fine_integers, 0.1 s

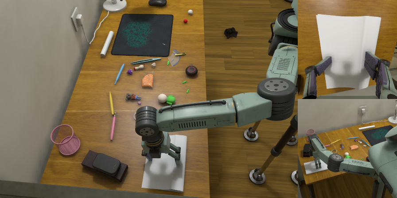R 663 401 17, -17 1 -99, -99 3 17, 95. Camera 615 789 888, 12 -60 -79, -99 -11 -7
66334,40096,1683,21092,-21659,-1927,9498

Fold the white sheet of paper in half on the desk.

65948,40035,383,21960,-22551,90,10098
